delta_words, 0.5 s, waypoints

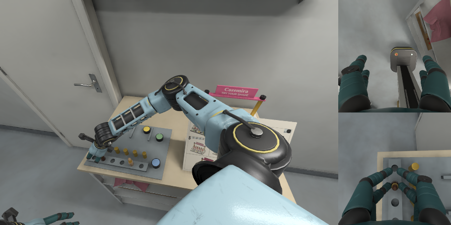R -345 592 319, -52 85 10, 18 0 98, 7, tips 19 -11 131, 19 12 131, -19 16 131, -19 -15 131. L -349 545 12, 0 100 0, 64 0 77, 112, tips 19 66 131, 19 -66 131, -19 -66 131, -19 66 131. Base. Head -50 45. Camera 664, 0 70 71, 100 0 0

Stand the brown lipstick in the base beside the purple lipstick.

R up 19 close 7t500504498i500496498m500491497r500509497 L right 0 B500500500
